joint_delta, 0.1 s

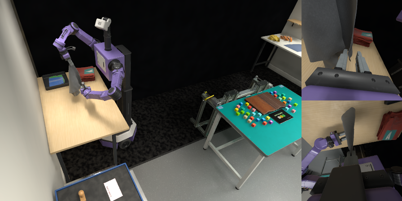R joints 138 14 64 84 12 -115 103, 404 -8 1236, -30 4 -95, -12 -99 0, 2. L joints 78 61 66 123 160 31 -121, 341 20 973, -10 -96 -28, -99 10 0, 28. Torso joints 809. Base. Camera 761 1651 2219, -47 -60 -65, -83 56 8

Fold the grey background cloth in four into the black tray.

R500500500500500500501498 L500500500500500500500472
